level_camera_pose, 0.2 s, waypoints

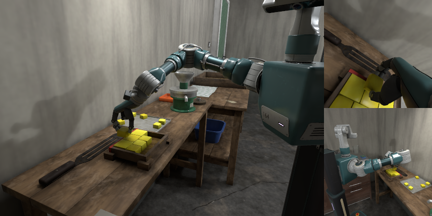R -156 323 740, -2 100 0, -90 -1 44, 40, tips 15 17 125, 24 72 125, 7 73 125, -10 41 60, -22 40 55. Base. Camera 418, 0 30 95, 100 0 0
R461581435498600500410499544040t500500500i500500500m500500500r500500500l500500500 B500500500

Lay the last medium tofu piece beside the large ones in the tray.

R476581442499600500410499543025t500506499i500498500m500498500r500499500
